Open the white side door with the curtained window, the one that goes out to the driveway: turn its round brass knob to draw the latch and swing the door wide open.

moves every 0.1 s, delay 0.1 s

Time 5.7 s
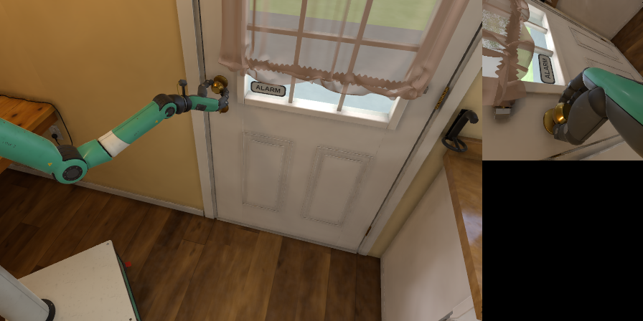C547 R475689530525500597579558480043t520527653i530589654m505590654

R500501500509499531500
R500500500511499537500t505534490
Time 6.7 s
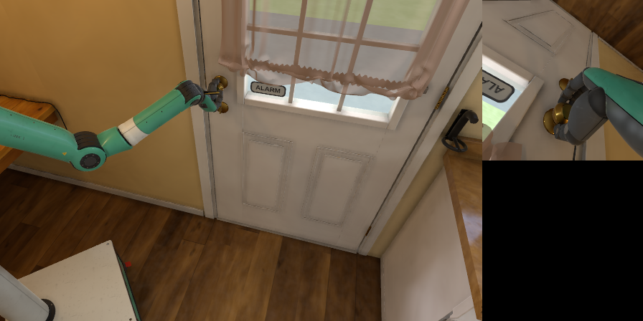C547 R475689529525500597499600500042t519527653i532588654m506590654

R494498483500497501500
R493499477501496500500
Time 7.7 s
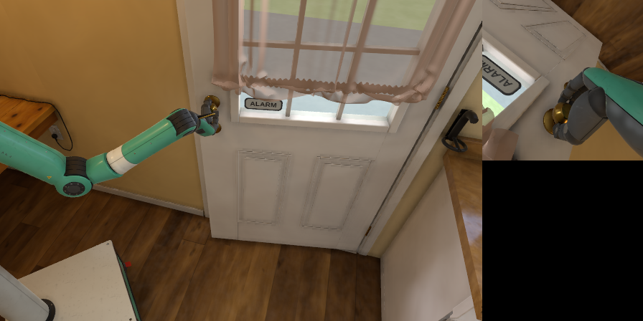C547 R472689489506501600521598498042t521527653i532589654m506590654

R499499454500493487500
R501499453500493487500
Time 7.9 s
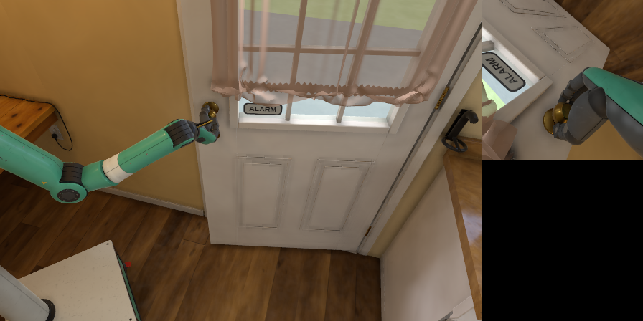C547 R472689479501500600531595499042t522527653i532589654m506590654

R502499453500493488500
R503499452501493488500
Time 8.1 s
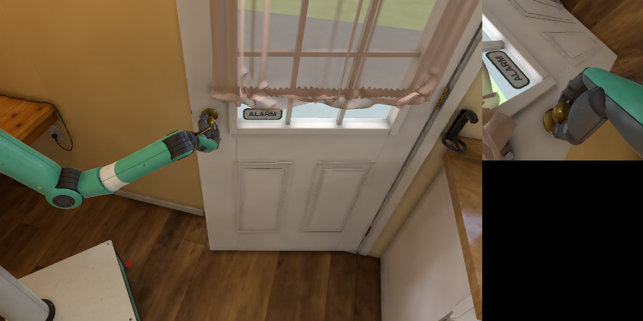C547 R473689469496501600540592501042t522527653i532589654m506590654

R505500453501493487500
R506500453501493487500
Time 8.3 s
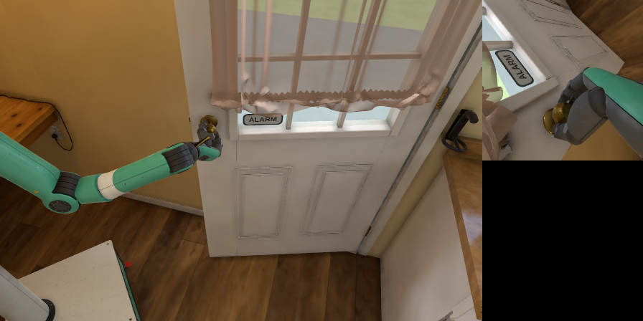C547 R474689459490500600549587505042t522527653i532589654m506590654

R507500453501493487500
R509500452502493487500
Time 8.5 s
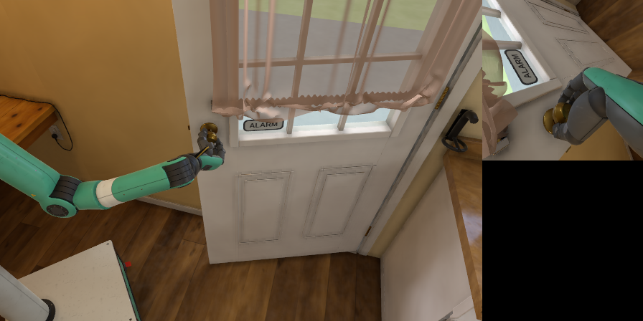C547 R476689449485500599557582508042t522527653i531589654m505590654

R510500452502494487500
R511500453502494487500
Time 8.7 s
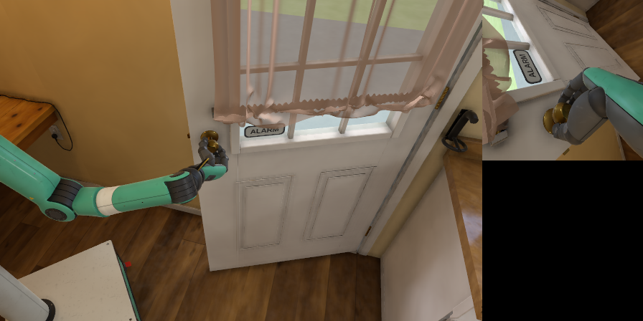C547 R478689438480500598564576513042t522527653i531589654m505590654

R512500454502493487500
R514500455503493488500
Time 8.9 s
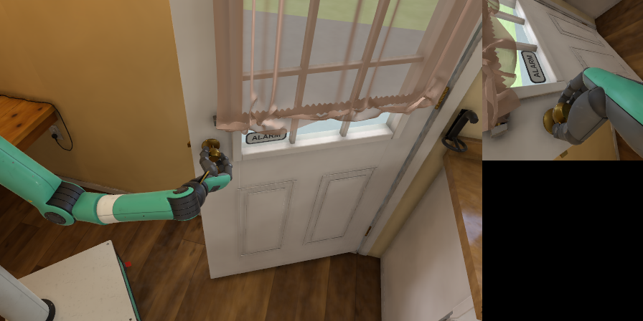C547 R481689428475500597571568518042t522527653i531589654m505589654

R515500456503494488500
R514500459502495490500
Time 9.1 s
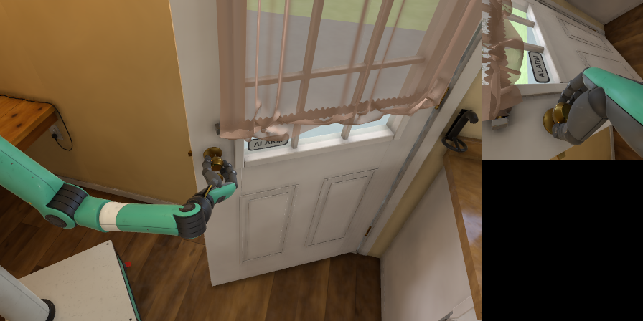C547 R484689419470500596576561524042t522527653i531589654m505589654

R514500463501495494500
R513500470501495497500
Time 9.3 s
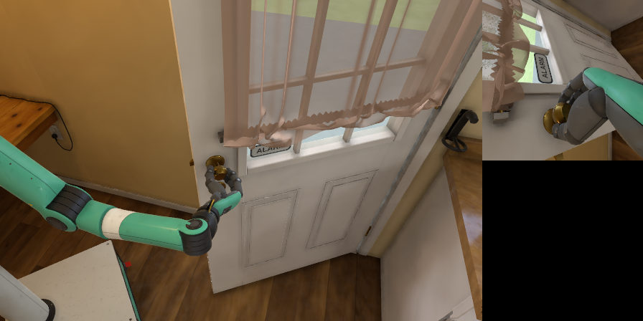C547 R487689410467500594578557528042t523527653i531589654m505589654

R511500475500496499500
R509500480499497500500
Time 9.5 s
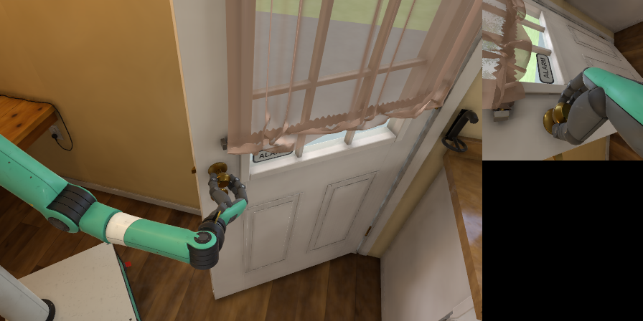C547 R490689404464499593577555531042t523527653i531589654m505589654

R507500485499498500500
R505500490499498501500
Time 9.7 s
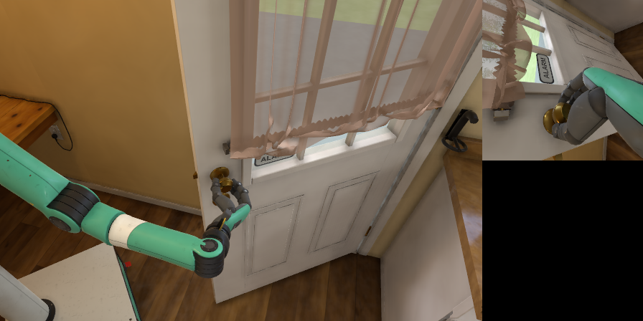C547 R491689400462500593577555532042t523527653i531589654m505589654

R503500495
hold
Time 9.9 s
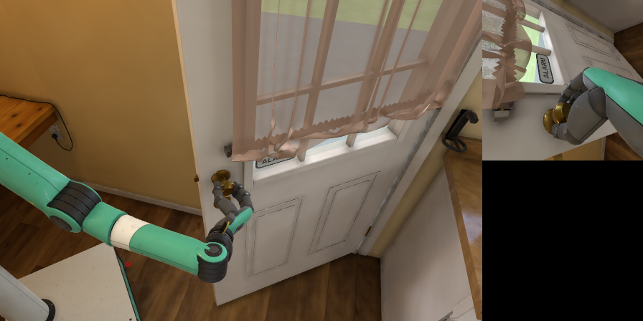C547 R492689399461500592576556532042t523527653i531588654m505589654

hold
R500500501500500499500t504526494i498482496m501490498
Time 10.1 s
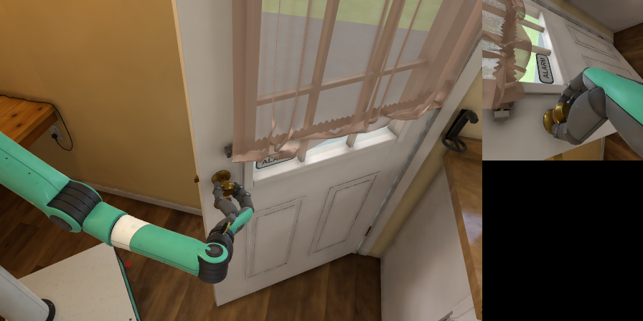C547 R492689399461500592576556532042t523527653i531588654m505589654

R500500500501500498500t501509499i499494499m500497499
R500500500501500497500t500499500i500501500m500501500
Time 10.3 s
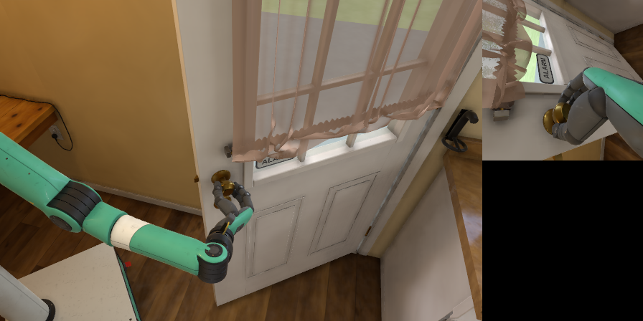C547 R492689399461500592577554533042t523526653i531589654m505589654

R500500500501500497500i500501500m500502500
R500500500501500498500t499499500i500502500m500502500
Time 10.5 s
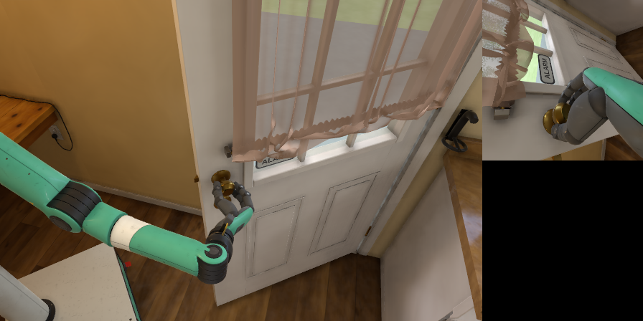C547 R492689399461500592579552533046t523525653i531590654m505591654

R501500499501500498500t499498500i500502500m500502500
R503501496t499494500i500506500m500505500
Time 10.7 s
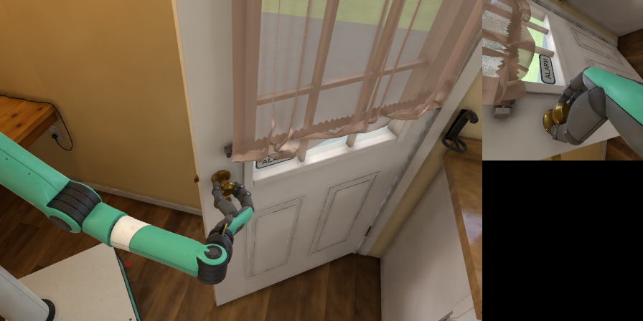C547 R492689399461500592579551533048t523523653i531591654m505592654

R506501491500500499500t499488500i500511500m501511500
R509501482498501499500t498483499i499515500m501515500
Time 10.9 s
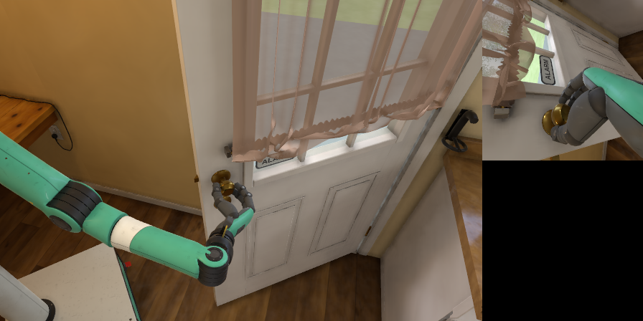C547 R494689397461500592580550534058t522518653i531596655m505596655

R510502474496503499500t499481499i499517500m501517500
R506503471491506498500t499484500i499518500m500518500
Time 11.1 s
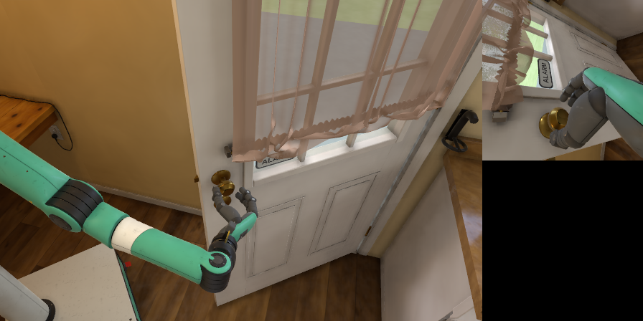C547 R496690392463502593581550531080t521507653i530607655m506607655

R501504473486509497500i500511500m500511500
R493502481486511496500
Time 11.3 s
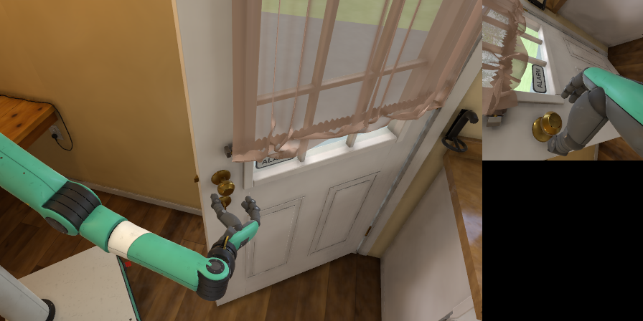C547 R497691385470513594584551520099t521498653i530617655m506617655

R487499493488510496500
R483498500490509497500t500501500
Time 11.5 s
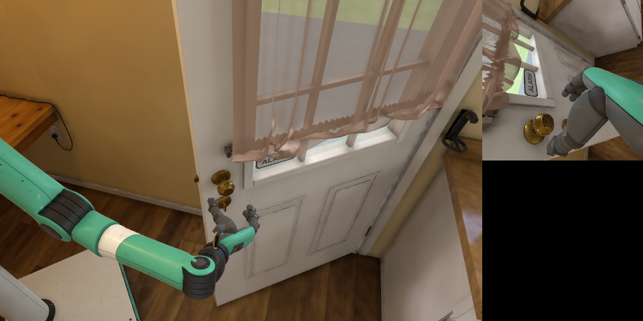C547 R495692383478523595587549508101t521497653i530618655m506618655

R481497502490510497500
R476495504490511496500
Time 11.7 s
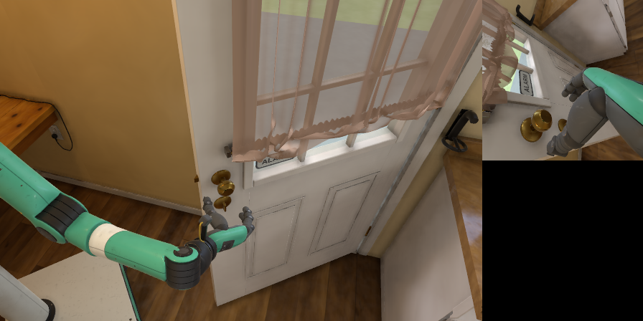C547 R491691383487532594588547497100t521498653i530618655m506618655

R471493507489512495500
R468492510488514494500
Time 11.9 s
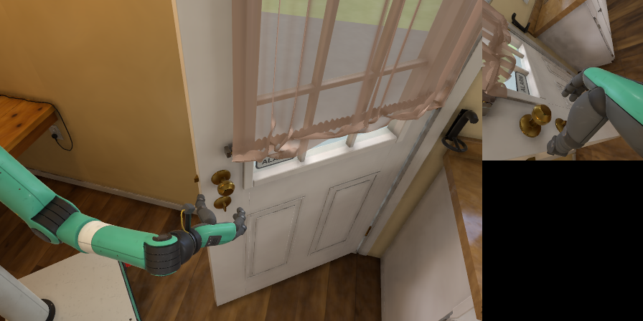C547 R485690384498541591589542483100t521498653i530618655m506618655

R465490513487515493500
R463489517486515493500
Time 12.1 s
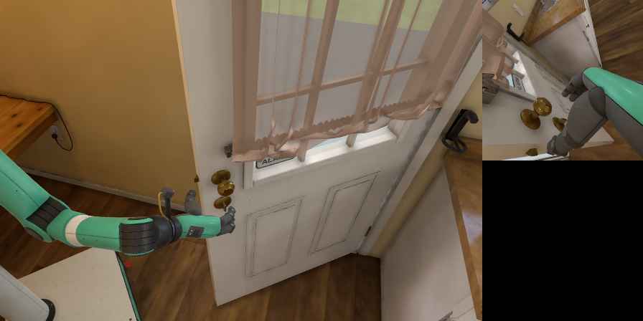C547 R478688386512550586588534468100t521498653i530618655m506618655

R462488520486516493500
R462488525485516494500
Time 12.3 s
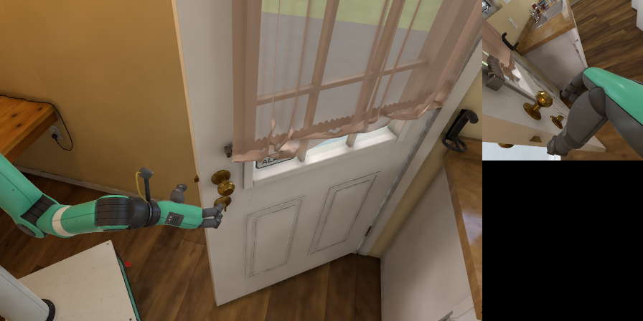C547 R470686389526558577585524453100t521498653i530618655m506618655

R463488532485515494500
R466488536486513494500
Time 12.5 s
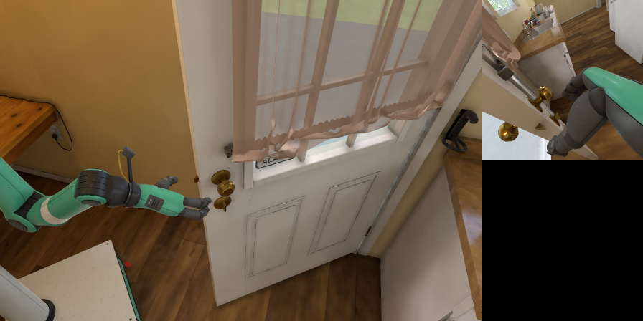C547 R462683395539565566579514440100t521498653i530618655m506618655

R470488539488510495500
R474488541489508495500
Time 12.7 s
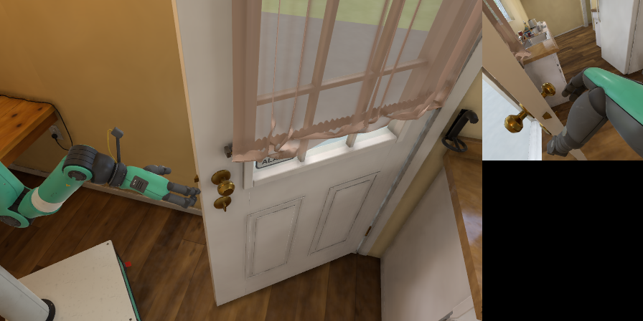C547 R455681402547568555574504433100t521498653i530618655m506618655

R478486541488507494500
R482482542488505493500
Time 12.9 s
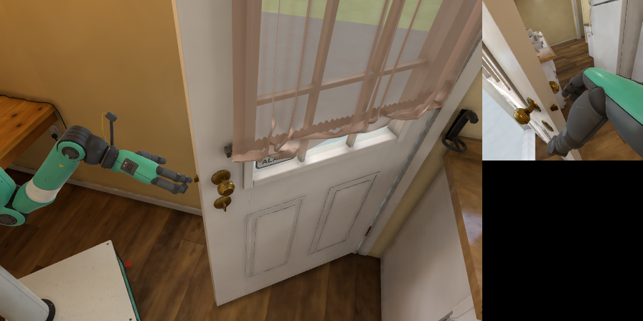C547 R450678410554571546569493428100t521498653i530618655m506618655

R491476544488504491500
R500471544487503491500
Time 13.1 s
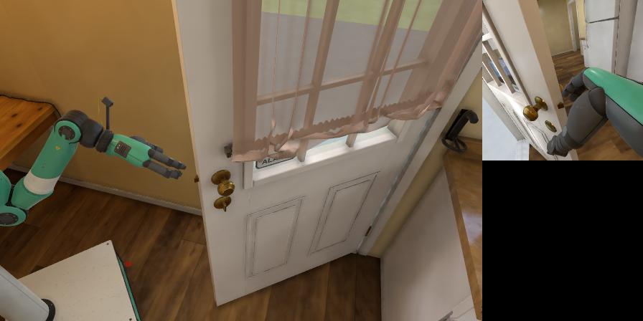C547 R447672419561570537565481426100t521498653i530618655m506618655

R511468541487502493500
R521465536487502494500
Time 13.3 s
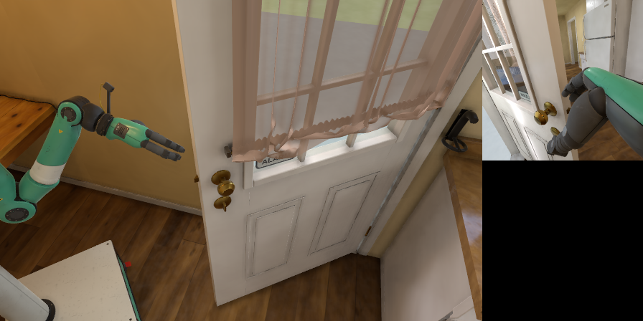C547 R449665428567569528562470427100t521498653i530618655m506618655

R530465528488502496500
R533467522490502497500
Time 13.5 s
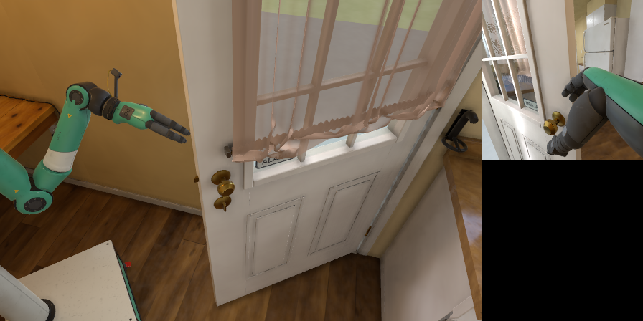C547 R455657434570569520559460429100t521498653i530618655m506618655

R531472515492501498500
R526478510493501498500
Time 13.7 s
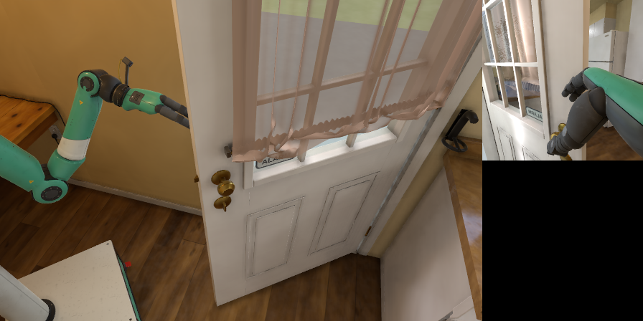C547 R462650438571569514557455431100t521498653i530618655m506618655

R519485505495500498500
R512492503
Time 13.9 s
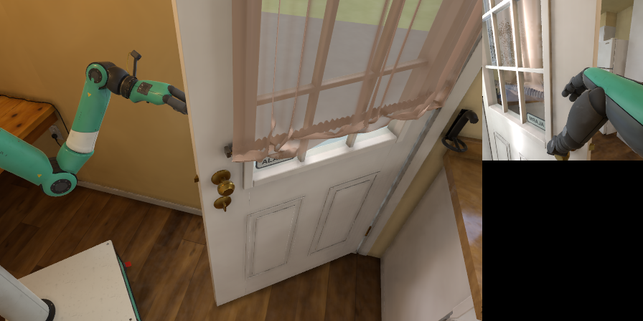C547 R467647439572568510556451433100t521498653i530618655m506618655

R505496501499500499500
hold
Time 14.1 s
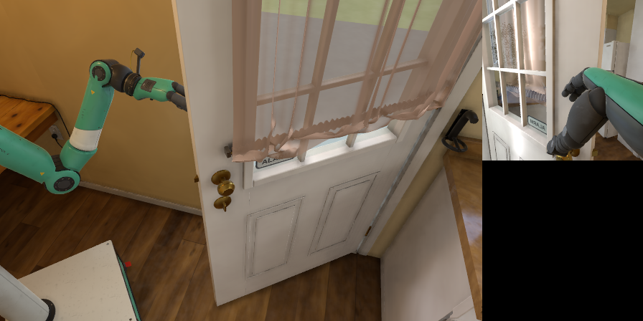C547 R468646439573568510556450433100t521498653i530618655m506618655

hold
hold
R501500498
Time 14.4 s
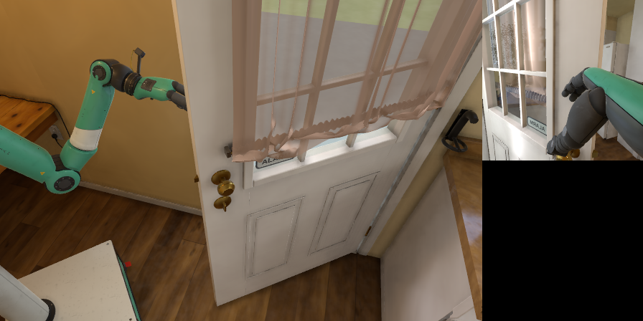C547 R468646439573568510556450433100t521498653i530618655m506618655

R502500495
R503500491
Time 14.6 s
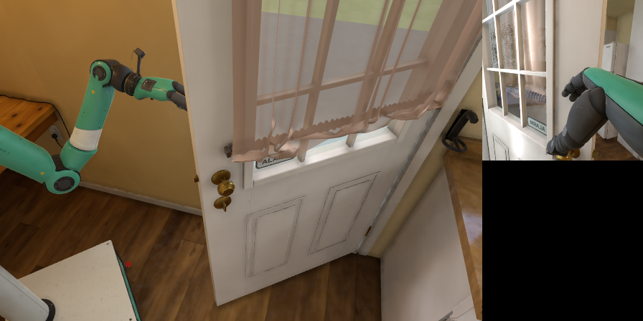C547 R468646439573568510556450433100t521498653i530618655m506618655

R504500487
R506499482
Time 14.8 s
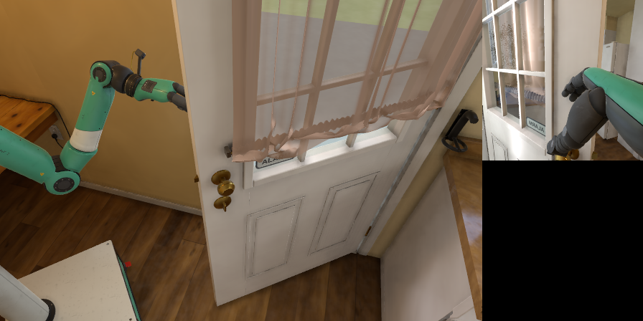C547 R469646437573568510556450434100t521498653i530618655m506618655

R507499478500501500500
R510500472m499506500
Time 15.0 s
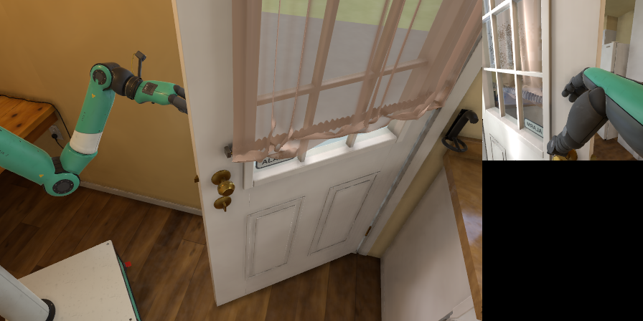C547 R470645433573568510556450434097t521498653i530618655m507613655

R513500467500501500500m498507499
R515499464500502500500m499507499
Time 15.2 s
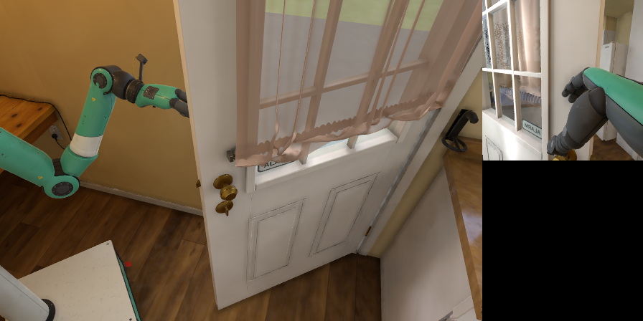C547 R473646427573568509555450433098t521498653i530618655m506614655

R517499461499502500500m499506499
R519499458m499506500
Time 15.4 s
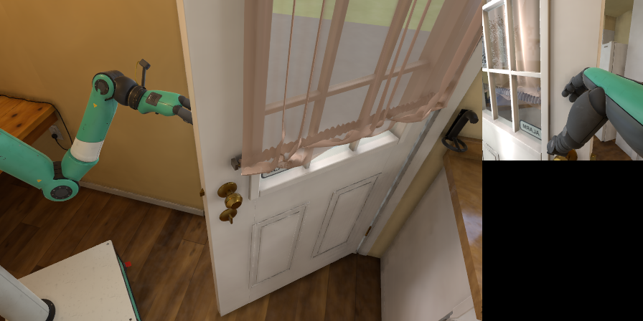C547 R477645419573568508554450433099t521498653i530618655m506617654

R522499455499501500500
R525498454
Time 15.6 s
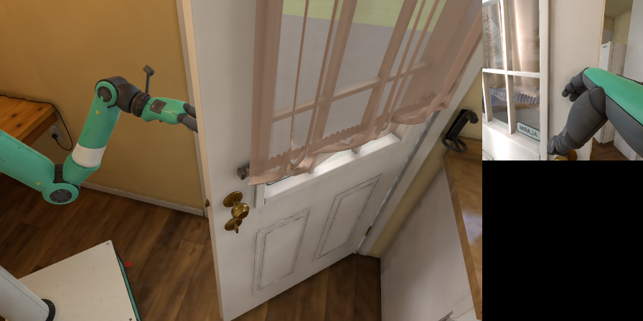C547 R482645409573568507554449433100t521498653i530618655m505619655

R527498453500502500500
R527498452499502500500
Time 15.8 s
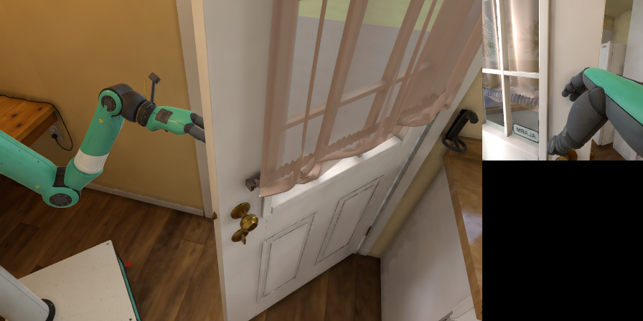C547 R488645399572569506554449433101t521498653i530618655m505620655

R528498453m501501499
R529498453
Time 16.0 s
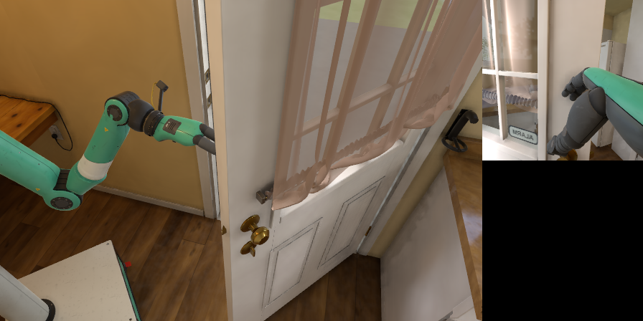C547 R495645388572569505553449433101t521498653i530618655m505621655

R530498454500501499500m501500500
R530499454499502499500m501500500
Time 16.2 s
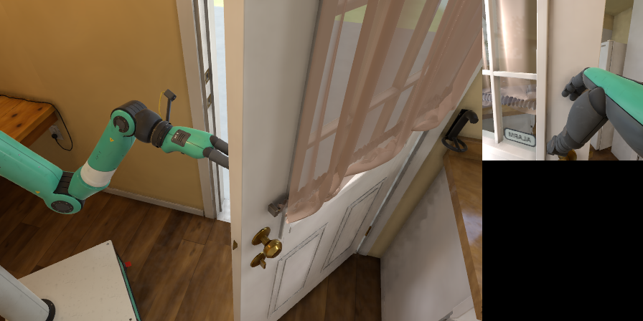C547 R502644378572569505553449432101t521498653i530618655m506620654

R531499455m499500500
R532499457499501498500m499500500
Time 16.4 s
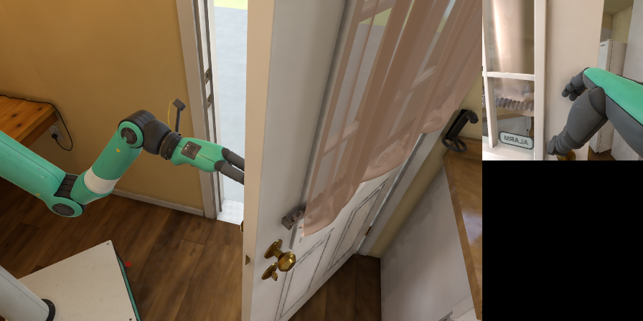C547 R509644368572569503552448432101t521498653i530618655m507620654

R532499458m499499500
R533500460499500498500
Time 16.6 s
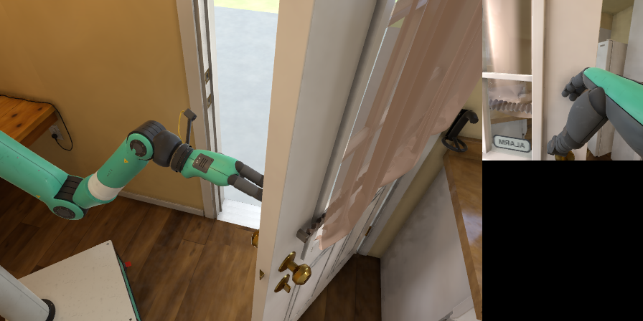C547 R517644359573568503552448432100t521498653i530618655m506619654

R535500462499500497500
R536501465
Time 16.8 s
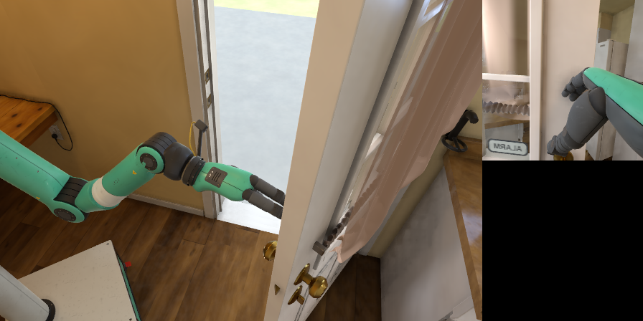C547 R525644350574568503551447433100t521498653i530618655m506618654

R536501467499500498500
R535500470498500498500
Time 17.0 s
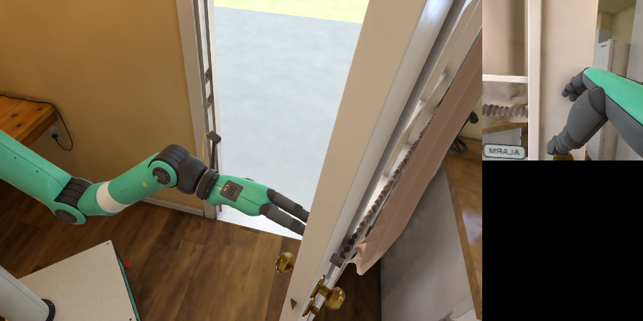C547 R533644342574567502551446433100t521498653i530618655m506618654

R534500472499500498500
R534501475
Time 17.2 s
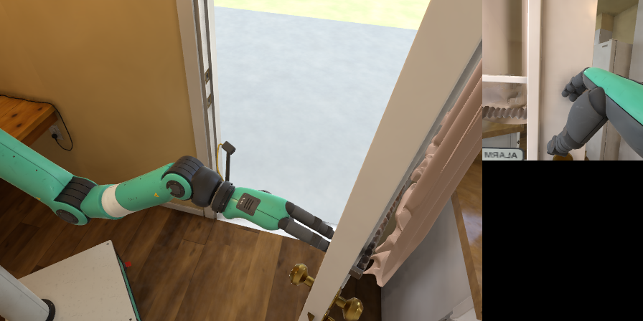C547 R541644336575566502550445434100t521498653i530618655m505618654

R532501477499499499500
R530499480
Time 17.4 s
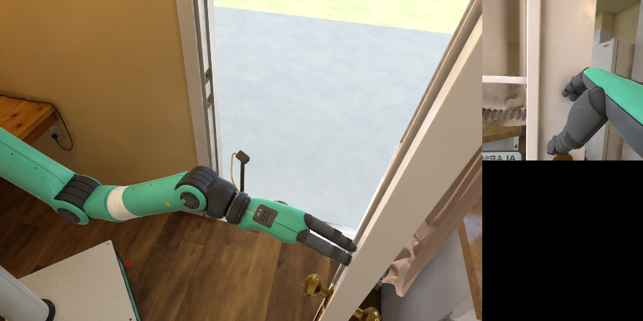C547 R549645330575566502550445434100t521498653i530618655m505618654

R528498481500499499500
R526498484
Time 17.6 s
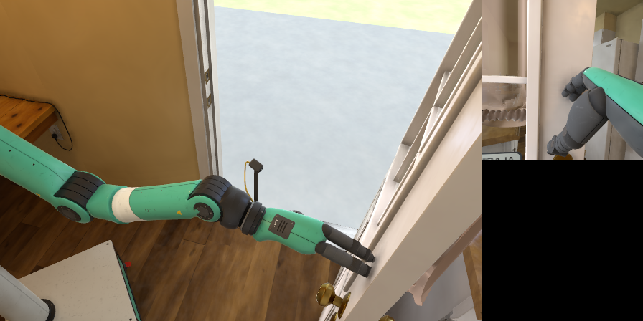C547 R555644325575566502551444435100t521498653i530618655m505618654

R523498486500499499500
R518498490
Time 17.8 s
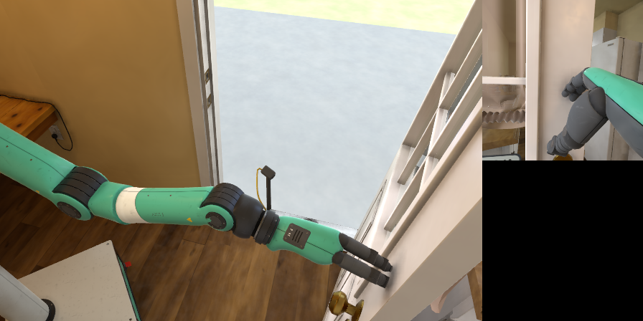C547 R561644322576565503551444435100t521498653i530618655m505618654

R513498492
R509498496
